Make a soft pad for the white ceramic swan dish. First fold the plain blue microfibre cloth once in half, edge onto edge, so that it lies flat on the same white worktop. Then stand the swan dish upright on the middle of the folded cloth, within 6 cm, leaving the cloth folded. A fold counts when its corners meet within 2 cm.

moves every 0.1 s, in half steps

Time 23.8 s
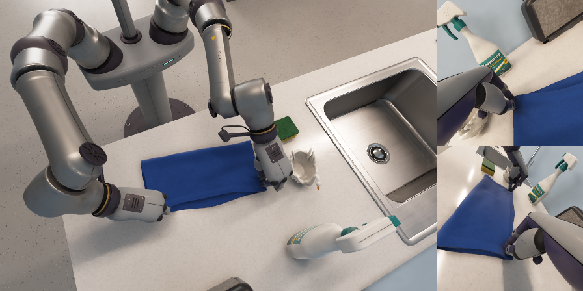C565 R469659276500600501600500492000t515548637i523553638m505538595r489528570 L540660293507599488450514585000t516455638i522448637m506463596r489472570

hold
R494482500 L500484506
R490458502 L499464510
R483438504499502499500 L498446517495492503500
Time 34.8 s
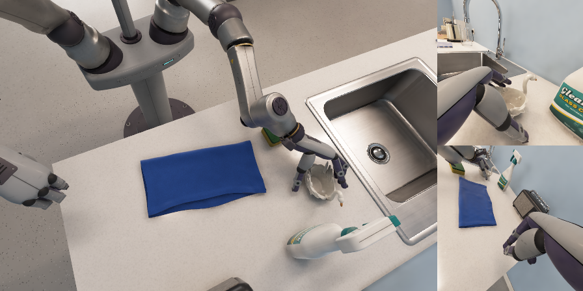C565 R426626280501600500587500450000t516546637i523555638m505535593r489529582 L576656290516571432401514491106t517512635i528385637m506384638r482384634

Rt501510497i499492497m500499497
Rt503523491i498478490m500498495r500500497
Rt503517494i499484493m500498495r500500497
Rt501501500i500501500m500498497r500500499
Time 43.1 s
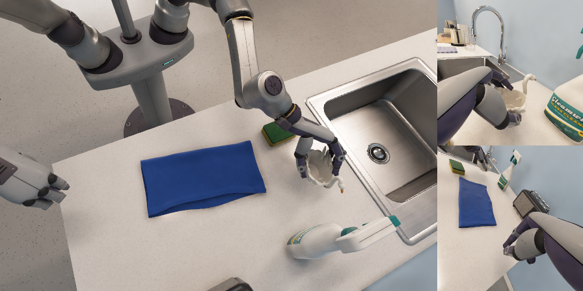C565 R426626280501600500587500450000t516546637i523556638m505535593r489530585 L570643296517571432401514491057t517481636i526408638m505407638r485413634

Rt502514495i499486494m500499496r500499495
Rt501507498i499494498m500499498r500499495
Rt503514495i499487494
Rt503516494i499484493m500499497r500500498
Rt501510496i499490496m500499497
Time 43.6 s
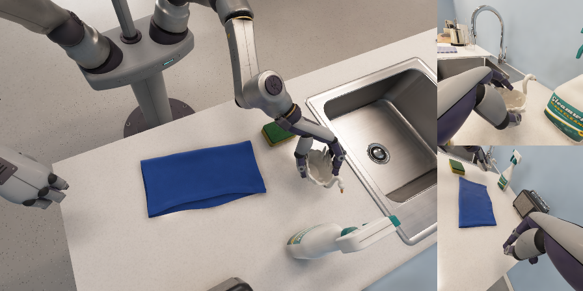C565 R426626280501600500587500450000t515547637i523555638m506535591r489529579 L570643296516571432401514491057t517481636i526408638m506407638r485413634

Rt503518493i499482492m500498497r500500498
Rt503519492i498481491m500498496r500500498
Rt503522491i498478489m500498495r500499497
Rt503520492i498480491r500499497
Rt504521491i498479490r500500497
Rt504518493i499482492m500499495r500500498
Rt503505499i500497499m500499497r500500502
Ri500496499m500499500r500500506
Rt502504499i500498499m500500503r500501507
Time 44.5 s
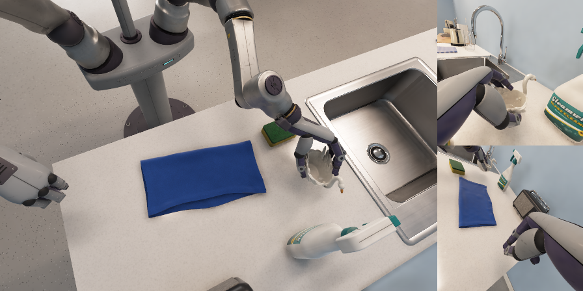C565 R426626280501600500587500450000t515546637i523555638m505534590r489528577 L570643296516571432401514491057t517481636i526408638m506407638r485413634

Rt501503499i500499499m500501504r500501507
Rm500501504r500501506
Rt501506498i500496498m500501504r500501504
Rt501509497i499492497m500501503r500501501
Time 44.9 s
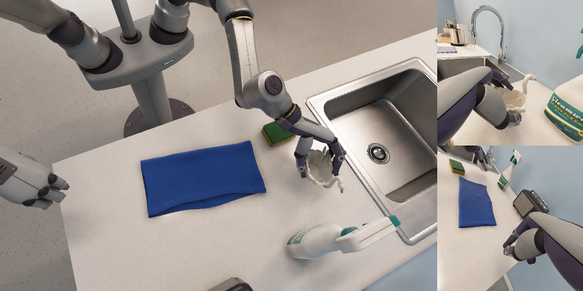C565 R426626280501600500587500450000t516546637i523556638m505534592r489529585 L570643296516571432401514491057t517481636i526408638m505407638r485413634

Rt502516494i499484493m500500501r500500498
Rt503527488i498473486m500499496r500499495
Rt503525489i498475487m500498495r500499495
Rt504525489m500498495r500499495
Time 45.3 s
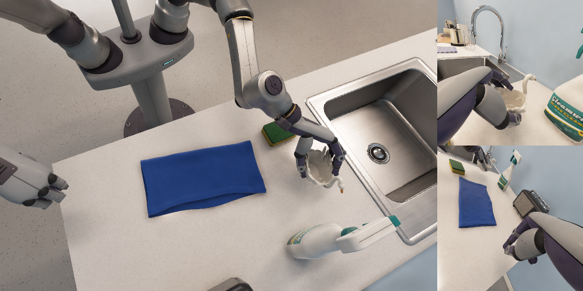C565 R426626280501600500587500450000t515548636i523554638m506534590r489529580 L570643296516571432401514491057t517481636i526408638m505407638r485413634

Rt504523490i498477488m500499495r500499495
Rt504524490i498477488m500499495r500499495
Rr500499495
Rt504523490m500499495r500500496 Li500511500m499509499
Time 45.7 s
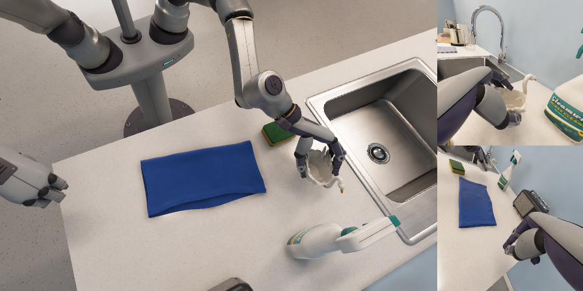C565 R426626280501600500587500450000t514548636i523554638m506535590r489528574 L570643296516571432401514491057t517481636i526408638m505407638r485413634

Rt504521492i498480490
Rt504520492
hold
Rt504518493i498482492r500500501
Rm500498496
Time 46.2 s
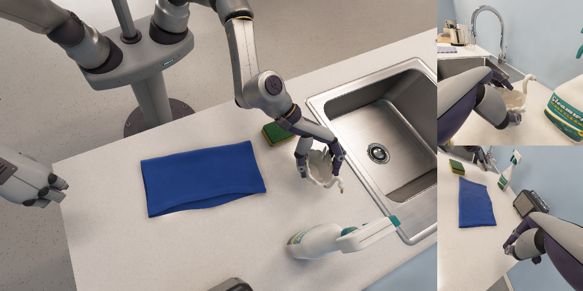C565 R426626280501600500587500450000t515548637i523555638m505535590r489528573 L570643296516571432401514491057t517481636i526407638m506407638r485413634

Rt504517494i499483493r500500502
Rt502500500i500501500m500498498r500500504
Rt502500500m500499502r500501508
Rm500500505r500502510
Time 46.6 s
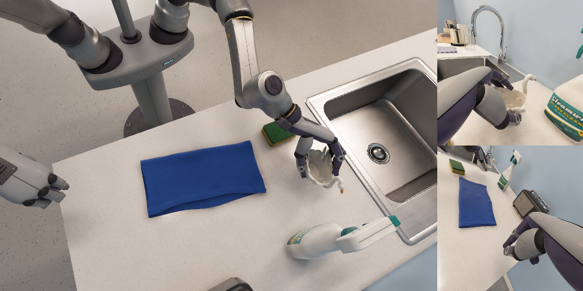C565 R426626280501600500587500450000t516545637i523556638m506534591r489529579 L570643296516571432401514491057t517481636i526407638m505407638r485413634

Rt501507498i499494498m500501505
Rt501510497i499491497m500501503r500501503
Rm500500501r500500499
Rt501507498i500495498
Rt501505499i500496499m500500502r500499500
Rm500501503r500500502
Rt501504499i500498499m500501504 Li500511499m499509499
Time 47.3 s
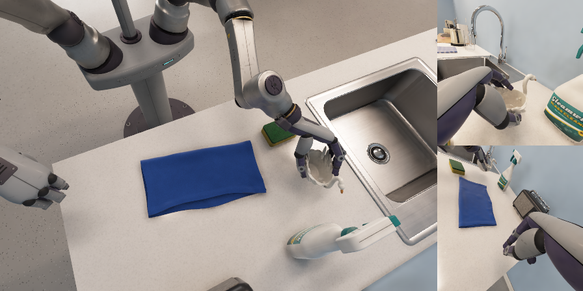C565 R426626280501600500587500450000t516545638i523555638m506535592r489530584 L570643296516571432401514491057t517481636i526407638m506407638r485413634

Rt500502499i500499500m500501504r500501503
Ri500499500m500501505
Rt500505499i500497499
Rt500509497i499492497m500501504
Rm500500501r500499498
Rt500510497i499491497r500499497
Rt502516494i499485494m500499499r500499495
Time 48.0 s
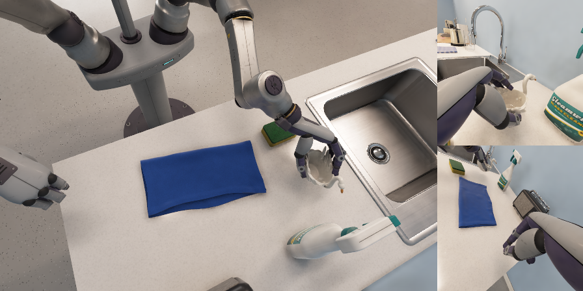C565 R426626280501600500587500450000t516546637i523556638m506534593r489530585 L570643296516571432401514491057t517481636i526408638m506407638r485413634

Rt501515495i499486494m500499497r500499495
Rt500503499i500499499m500500499r500500498
Rm500500502r500500502
Rt502518493i498483492m500500501r500500502
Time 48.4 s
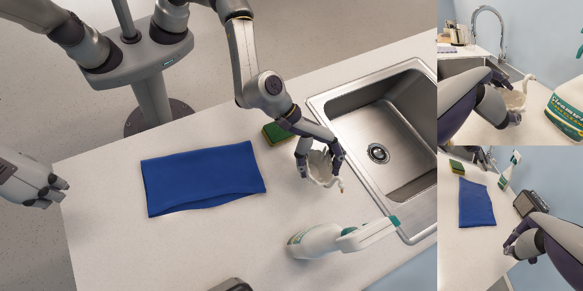C565 R426626280501600500587500450000t516546637i523557638m505535592r489529582 L570643296516571432401514491057t517481636i526408638m506407638r485413634

Rt503527488i498473487m500499497r500500497
Rt503530486i497470484m500498495r500499495 Li500511499m499509498
Rt504525489i498475487m500498495r500499495 Li500511499m499509498
Rt503519492i498482491m500499495r500499495 Li500511499m499509498
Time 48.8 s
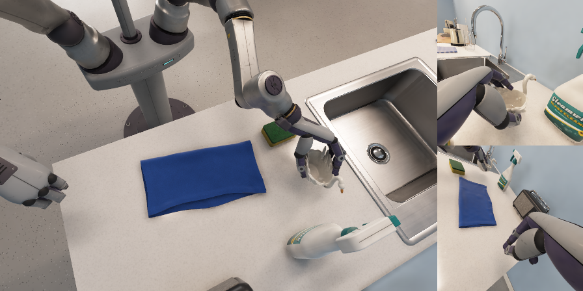C565 R426626280501600500587500450000t515547637i523554638m505534591r489528579 L570643296516571432401514491057t517481637i526408638m505407638r485413634

Rm500499495r500500496 Li500511500m499509499
Rt504520492i499481491 Li500511500m499509499
Rt504524490i498477488m500499495r500500498 Li500511500m499509499
Ri498476488r500500498 Li500511499m499509499
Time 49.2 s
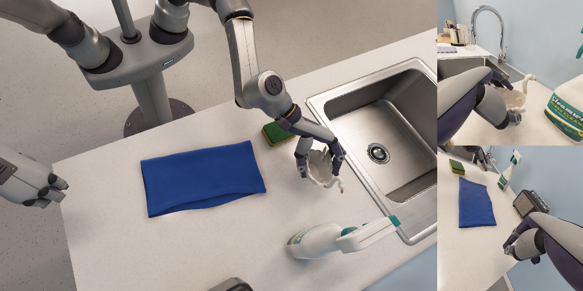C565 R426626280501600500587500450000t515548636i523554638m505535590r489528575 L570643296516571432401514491057t517481637i526407638m506407638r485413634

Rt504522491i498478489 Li500511499m499509499
Rt504520492i498480491 Li500511499m499509499
Rt504517493i499483492r500500501 Li500511499m499509498
Rt503513495i499487494m500498496 Li500511499m499509498
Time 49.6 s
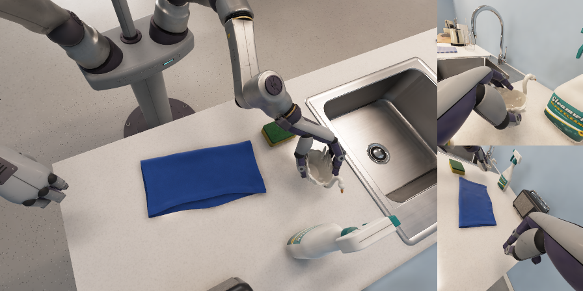C565 R426626280501600500587500450000t515547637i523554638m505535590r489528574 L570643296516571432401514491057t517481637i526408638m505407638r485413634

Rt502502499i500498499m500498499r500501506 Li500511499m499509498
Rt504518493i499483492m500499500 Li500511500m499509499
Rt504527488i498474486m500498497r500500502 Li500511500m499509499
Rt504531486i497470484m500499495r500500496 Li500511500m499509499
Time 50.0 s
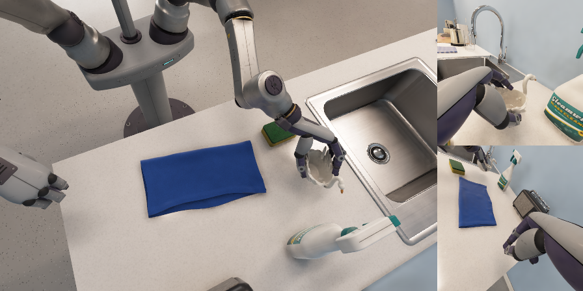C565 R426626280501600500587500450000t515548636i523554638m505534590r489529578 L570643296516571432401514491057t517481637i526407638m505407638r485413634

Rt505528487i498472485 L497500500500502500500i500511499m499509499
Rt505524490i498476488m500499495r500500495 L490498499500506500500i500511499m499509499
Rt504513495i499487494m500499495r500500498 L479496500499516499500i500511499m499509499
Rt504512496i499488495m500498496r500500501 L465496501499528499500i500511499m499509498
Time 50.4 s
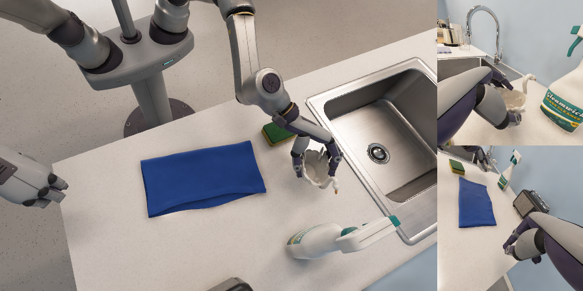C565 R426626280501600500587500450000t514548636i523554638m506535589r489529573 L566643295511571430401514499057t517481637i526408638m506407638r485413634

Rt503509497i499492496m500498497r500500504 L458498503501534501500i500511499m499509498
Rt504517494i499483493 L453498501503536503500i500511499m499509498
L452496500504538504500i500511500m499509499
Rt504522491i498478489m500498496r500500499 L452498500504538504500i501511500m499509499
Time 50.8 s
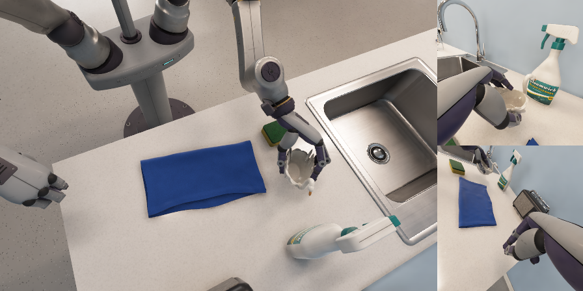C565 R426626280501600500587500450000t515547637i523553638m506534590r489529577 L555643296491572432404512526057t517481637i526407638m505407638r485413634

Rt502501500i500501500m500499498r500500501 L453496501503538505500i501511500m499509499
Rt502500500m500500502r500500506 L455498500502538504500i501511499m499509499
Rt504516494i499486494 L453496499500538500500i501511499m499509499
Rt503523490i498477489m500499499r500500501 L453498499499538499500i501511499m499509499
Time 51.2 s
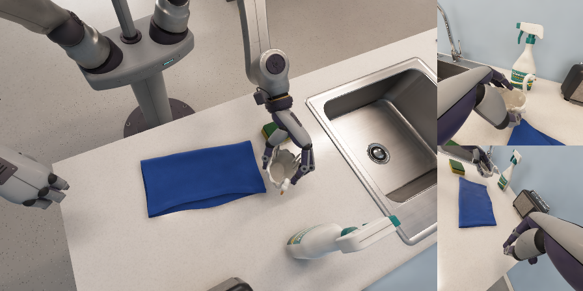C565 R426626280501600500587499450000t516547637i523555638m506534591r489529582 L544642296472573438415511552057t517481637i526408638m506407638r485413634

Rt503525489i498475487m500498495r500500496 L460498500499532501500i501511499m499509498
Rt503521491i498479489r500499495 L470500500500524503500i501511499m499509498
Rt504523491i498477489m500499495r500499495 L476498497499518501500i501511499m499509498
Rt505525489i498476487m500499495r500500496 L480498498499516501500i501511500m499509499
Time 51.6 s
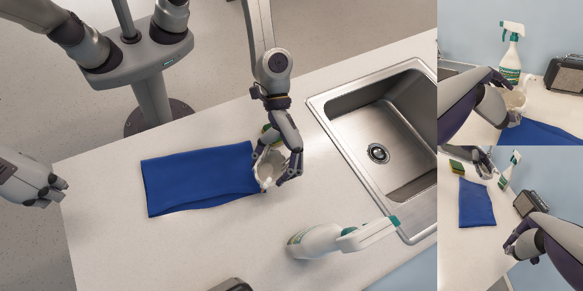C565 R426626280501600500587500450000t514548636i523554638m505534589r489528576 L537642296461572443425510566057t517481637i526408638m505407638r485413634

Rt505523490i498477488r500500496 L479502500497518500500i501511500m499509499
Rt503506498i500494498m500498496r500501500 L470504500496524499500i501511500m499509499
Rt504516494i499485493m500498497r500500502 L456504498494530500500i501511499m499509498
Ri499484493 L449502497494534500500i501511499m499509498
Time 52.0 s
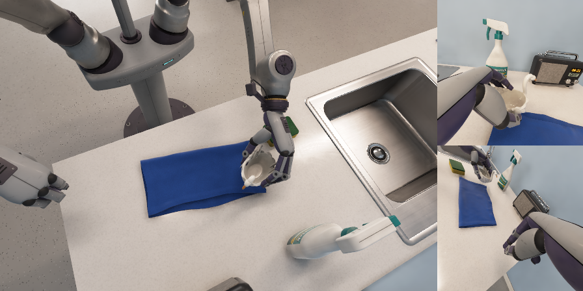C565 R426626280501600500587500450000t515547637i523555638m506534589r489528575 L528643296450571450440513579057t517481637i526408638m505407638r485413634

Rt502510497i499490496m500499498r500500502 L450504499494536500500i501511499m499509498
Rt503514495i499487494r500500502 L450506499494536500500i501511500m499509499
Rt503512496i499489495 L449506497494536500500i501511500m499509499
Rt503516494i499485493m500499498 L449506497494536500500i501511500m499509499
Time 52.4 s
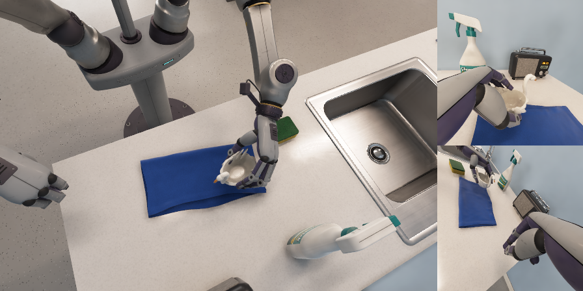C565 R426626280501600500587500450000t515547637i523555638m505534590r489528577 L517644296438569463463516591057t517481637i526407638m506407638r485413634

Rt504521491i498480490m500498497r500500499 L449510497494536500500i501511499m499509499
Rt504523490i498478489m500498496r500500498 L450514496497538500500i501511499m499509499
Rt504524490i498477488m500499495r500500497 L452518497497536500500i501511499m499509499
Rt505524490i498476488r500500497 L456524498499528501500i501511499m499509498
